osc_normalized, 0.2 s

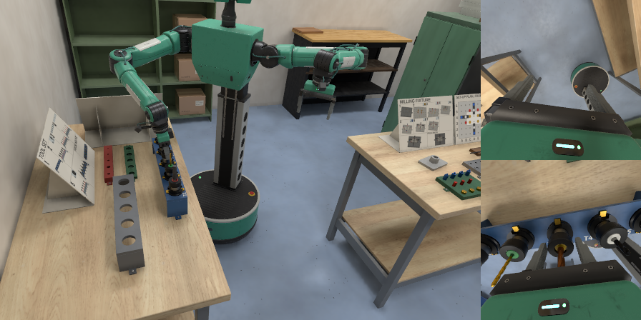R 622 -27 156, -11 12 -99, -76 -65 0, 58. L 437 548 424, 0 0 -100, 0 -100 0, 110. Base. Camera 1658 649 960, -79 -25 -56, -36 93 9

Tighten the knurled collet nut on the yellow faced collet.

[-0.006, 0.001, 0.009, -0.122, -0.122, 0.076, -0.05, 0.000, 0.000, 0.000, 0.000, 0.000, 0.000, -1.00, 0.000, 0.000, 0.000]
